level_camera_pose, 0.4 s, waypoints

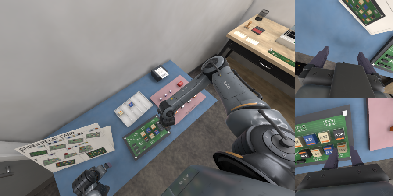R 115 813 152, 0 100 -1, 82 0 57, 38. L -269 777 -124, 0 100 0, 68 0 74, 94. Base. Camera 1737, 0 90 43, 100 0 0
R529703288500600499582500557038 L433694219500600500568500574094 B500500500

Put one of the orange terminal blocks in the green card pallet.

R556701317500600500578500563046
